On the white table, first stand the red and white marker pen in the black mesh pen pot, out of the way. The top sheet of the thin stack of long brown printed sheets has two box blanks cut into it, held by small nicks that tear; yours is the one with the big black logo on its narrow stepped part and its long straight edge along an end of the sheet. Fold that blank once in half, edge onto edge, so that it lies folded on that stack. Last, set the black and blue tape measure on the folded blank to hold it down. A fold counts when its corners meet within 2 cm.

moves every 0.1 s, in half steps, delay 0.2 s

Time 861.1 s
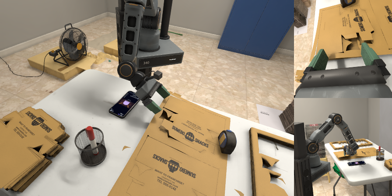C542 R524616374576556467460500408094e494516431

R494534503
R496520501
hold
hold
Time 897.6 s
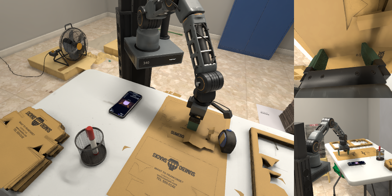C542 R557629363502600500456501410094e531529426

hold
R500510500
R500516500
R500522500
R499526501
R499530501
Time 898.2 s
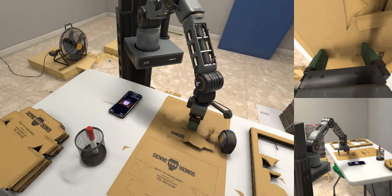C542 R557629363502600499456500410094e531529426

R499532501
R499534501
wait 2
R497512503
R494492503
R479468497
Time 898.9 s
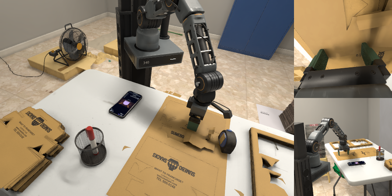C542 R557629363502600499456500410094e531529426

R461454487
R457470458
R466496439
R489522448
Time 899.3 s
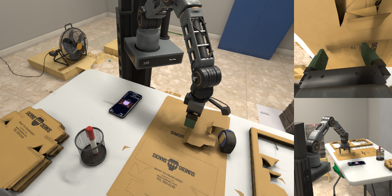C542 R551622359502600500456501410094e527526426

R507536469
R514538485
R509532492
R504520499
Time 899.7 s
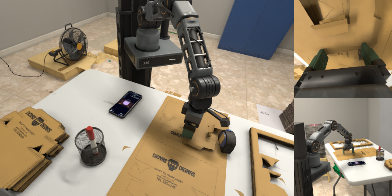C542 R550628351502600500455501410094e527536420

R503514500
R501514501
R501514501503500500500
hold
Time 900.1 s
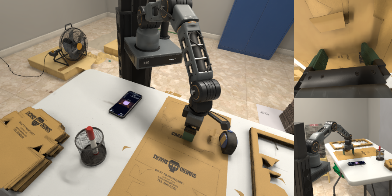C542 R551629350502600499455500410094e528537420

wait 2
R501520504
R501524504
R500530503
R500534503
hold
R501536504
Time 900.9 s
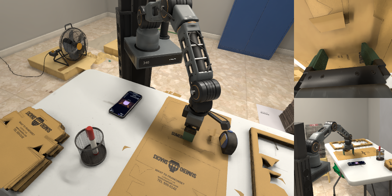C542 R551629350502600499455500411094e528537420

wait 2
R500516506
R498492507503498500500
R492468510501490501500
R487448509498480504500
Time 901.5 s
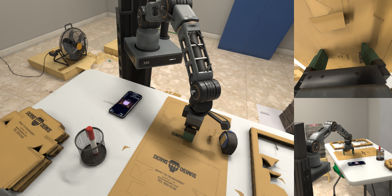C542 R550628350502600500456500410094e528536421

R489444502498470507500
R494450500497464508500
R499458499497462508500
R500462497497464508500
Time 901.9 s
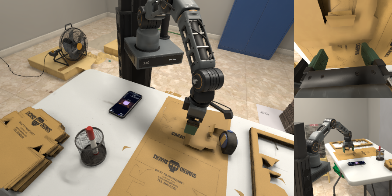C542 R548617351498600498475497403094e527529424

R505470493497464508500
R512476492495462507500
R516484491495462507500
R520490490494464508500
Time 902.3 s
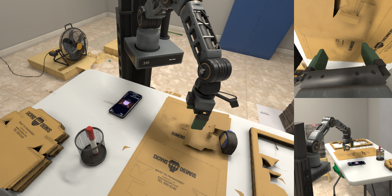C542 R549610350493600494503494400094e528526426

R522494488495464510500
R523496487497464508500
R523494487497462508500
R523494487495462507500
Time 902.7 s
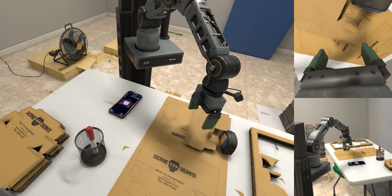C542 R554608348490599488531492405094e531527426

R523494487495464507500
R523494487495464507500
R523494487494462508500
R523494487494462508500
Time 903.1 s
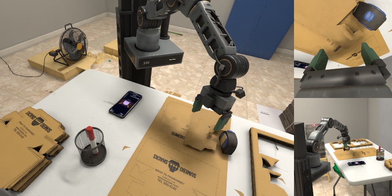C542 R559607345488598482556491418094e533529426

R525494486497464508500
R525494486497464508500
R526498487495464507500
R530502486495462507500
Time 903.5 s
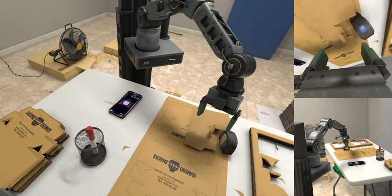C542 R564606342488596475578494437094e536531426

R533508483495462507500
R536512484494464508500
R538514482494464508500
R539516484495464507500
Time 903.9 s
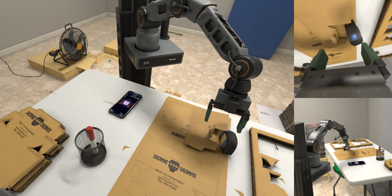C542 R571607339491595469592497461094e539535426

R533516486497470505500
R523510490498478504500
R512506495499488501500
R504502499
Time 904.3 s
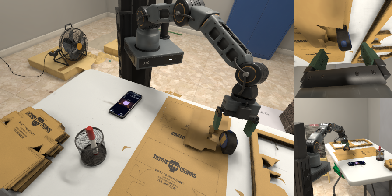C542 R578610335494594465599500483094e542542424

hold
hold
R499502496500500500460
R498506489
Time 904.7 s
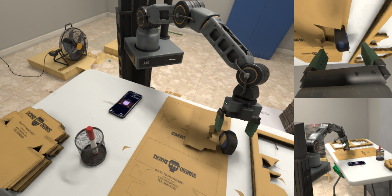C542 R579610335494593465599500485094e542542424

R496510487
R496516487
R496530487
R498544489
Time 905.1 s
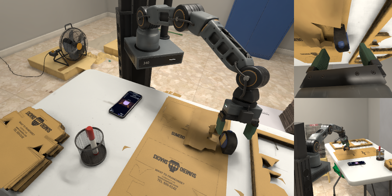C542 R579612333494593465599500485075e542547423

R499546493
R500540494
R499522496
R499508499
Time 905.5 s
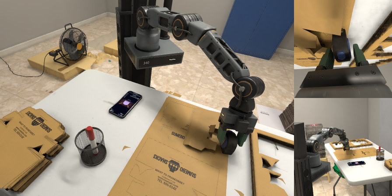C542 R578621331494593465599500485054e543556421

hold
hold
R501500501500500500466
hold
R500500500
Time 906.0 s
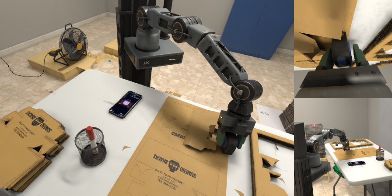C542 R578622331494593465599500485054e542556421

hold
hold
hold
hold
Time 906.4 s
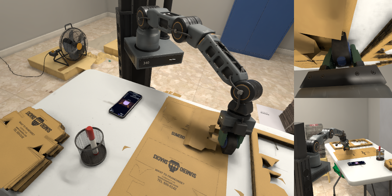C542 R578622331494593465599500485032e542556421

hold
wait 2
R501468499
R499434501500502500500
R491414516500506500500
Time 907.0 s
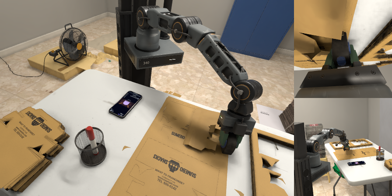C542 R578621331494593465599501485032e542555421

R481424536500512500500
R468452561500522500500
R457482584500528500500
R454508590501530501500
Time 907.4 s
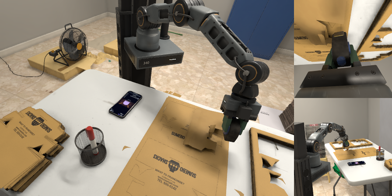C542 R574606338491593465597500476032e540535427

R457524584501528501500
R468546561501522501500
R481558536500514500500
R492558515
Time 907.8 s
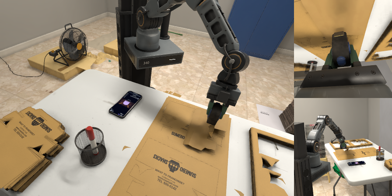C542 R566611355484593467590501457032e538521434

R500544506
R501524501
hold
hold
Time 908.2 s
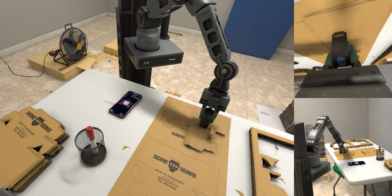C542 R565621357483593468589501455032e539524432

hold
R500500500
R500502500
R500504500
R500506500
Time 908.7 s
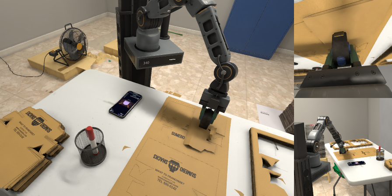C542 R565621357483593468589500455032e539525432

R500506500
R500506500
R500498500
hold
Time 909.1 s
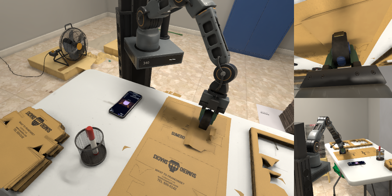C542 R565622357483593468589501455032e539525432

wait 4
R500502500500500500526
hold
hold
hold
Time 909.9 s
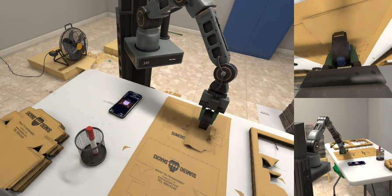C542 R565622357483593468589501455032e539525432

hold
hold
hold
hold
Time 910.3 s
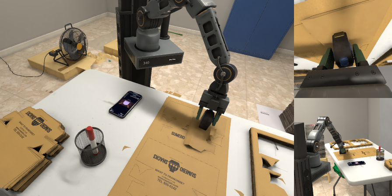C542 R565622357483593468589501455058e539525432

R494482487510502496536
R484466474519500491500
R477468462526500487500
R468482459528500486500
